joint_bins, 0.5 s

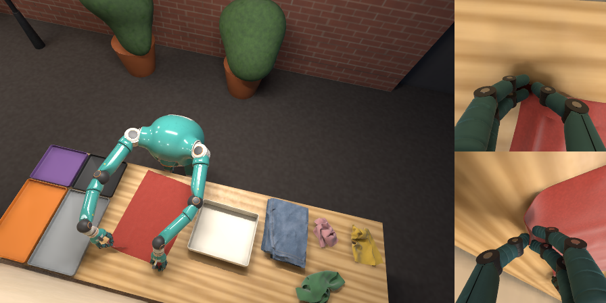R joints 114 42 -60 35 -86 82 43, 744 -159 862, 17 33 -93, -91 42 -2, 0, tips 0 -8 147, 12 11 148, -12 5 148. L joints 110 39 -61 46 -116 70 -58, 796 167 823, 47 0 -88, 0 -100 0, 2, tips 0 10 145, 12 -9 147, -12 -9 147. Torso joints 340. Base. Camera 832 508 2483, -48 -7 -87, -23 97 5

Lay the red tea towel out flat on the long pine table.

130 143 134 158 126 115 143 0 128 128 128 128 128 128 128 128 128 128 128 128 128 128 128 128 8 128 128 128 128 128 128 128 128 128 128 128 128 128
